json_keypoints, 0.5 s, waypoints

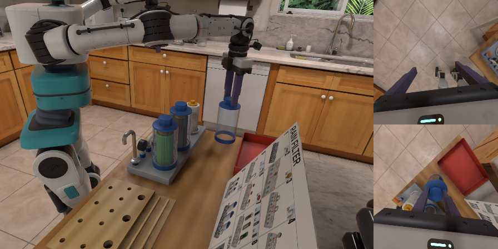R 626 -308 206, 0 0 -100, 0 -100 0, 43. L 460 252 295, 0 0 -100, 21 -98 0, 128. Base. Camera 163 -1021 536, 33 82 -47, 93 -35 5
{"right": {"points": [626.1, -308.9, 326.1, 626.1, -277.1, 206.3, 625.9, -339.7, 206.0]}, "left": {"points": [459.6, 252.4, 414.9, 475.5, 179.7, 295.1, 444.6, 324.4, 294.6]}, "base": [0.0, 0.0, 0.000]}

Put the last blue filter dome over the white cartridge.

{"right": {"points": [555.6, -288.7, 450.5, 541.3, -265.7, 330.7, 569.9, -309.9, 330.4]}, "left": {"points": [459.4, 252.3, 415.0, 475.3, 179.6, 295.3, 444.4, 324.4, 294.8]}, "base": [-0.3, 0.0, 0.000]}
